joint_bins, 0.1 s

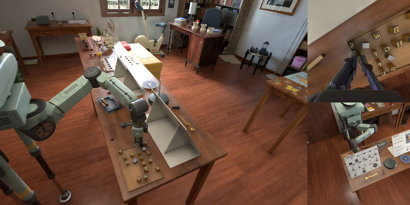R joints -37 107 86 110 -107 -88 -45, 657 -156 46, 0 0 -100, -47 -88 0, 10. Torso joints 551. Base. Camera 457 -680 746, 37 71 -60, 90 -42 6

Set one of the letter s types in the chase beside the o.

128 132 125 126 124 126 130 16 128 128 128 128
